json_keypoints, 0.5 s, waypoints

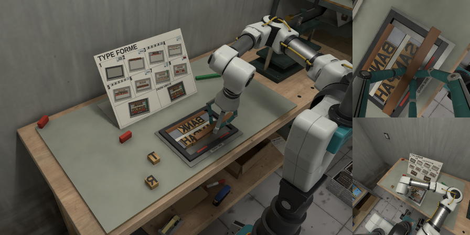R 362 22 87, 23 -8 -97, -97 -3 -23, 18, tips 0 -19 200, 9 10 197, -10 9 197. Base. Camera -118 701 854, 53 -52 -67, -66 -75 5
{"arm": {"points": [334.1, 31.6, 203.5, 380.1, 22.1, 91.5, 343.5, 21.1, 82.9], "thumb": [0.0, -18.7, 199.5], "index": [9.3, 9.5, 197.2], "middle": [-9.6, 9.5, 197.5]}, "base": [0.0, 0.0, 0.000]}

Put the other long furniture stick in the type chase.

{"arm": {"points": [331.8, 63.5, 185.4, 370.8, 52.5, 71.9, 348.3, 52.9, 66.5], "thumb": [0.0, -9.7, 197.3], "index": [7.3, 3.7, 195.7], "middle": [-7.1, 4.6, 196.4]}, "base": [0.0, -0.2, 0.000]}
